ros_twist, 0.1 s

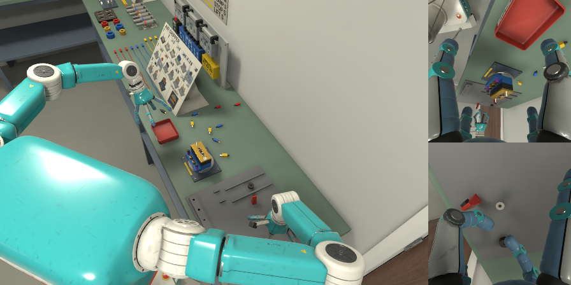R 316 -471 71, 0 0 -100, 99 -17 0, 23, tips 0 -18 111, 93 0 111, 0 18 111, -90 0 114. L 567 137 167, -8 -44 -90, 81 49 -32, 126, tips 0 73 123, 73 0 123, 0 -73 123, -73 0 123. Base. Camera -145 -409 1057, 59 22 -77, 39 -92 3

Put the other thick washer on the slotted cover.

right_twist: {linear: {x: -0.009, y: 0.013, z: -0.084}, angular: {x: 0.00, y: 0.00, z: 0.00}}
right_gripper: {position: 0.027}
right_thumb: {thumb_x: 0.000, thumb_y: 0.000, thumb_z: 0.000}
right_index: {index_x: 0.000, index_y: 0.000, index_z: 0.000}
right_middle: {middle_x: 0.000, middle_y: 0.000, middle_z: 0.000}
right_ring: {ring_x: 0.000, ring_y: 0.000, ring_z: 0.000}
left_twist: {linear: {x: 0.000, y: 0.000, z: 0.000}, angular: {x: 0.00, y: 0.00, z: 0.00}}
left_gripper: {position: 0.126}
left_thumb: {thumb_x: 0.000, thumb_y: 0.000, thumb_z: 0.000}
left_index: {index_x: 0.000, index_y: 0.000, index_z: 0.000}
left_middle: {middle_x: 0.000, middle_y: 0.000, middle_z: 0.000}
left_ring: {ring_x: 0.000, ring_y: 0.000, ring_z: 0.000}
cmd_vel: {linear: {x: 0.000, y: 0.000}, angular: {z: 0.00}}
